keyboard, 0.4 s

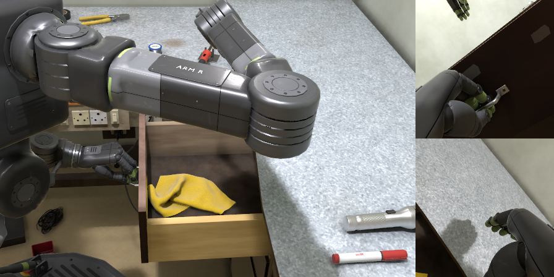R 123 577 926, 0 100 0, 90 0 44, 96, tips 15 -13 123, 21 106 124, 4 106 125, -13 106 122, -27 101 104. L -157 837 946, 65 76 1, -76 65 -7, 0, tips 16 -50 121, 23 -54 125, 5 -46 122, -10 -43 56, -22 -42 51. Camera 1487, 2 60 80, 100 -4 0

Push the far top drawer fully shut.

R> r1 x1
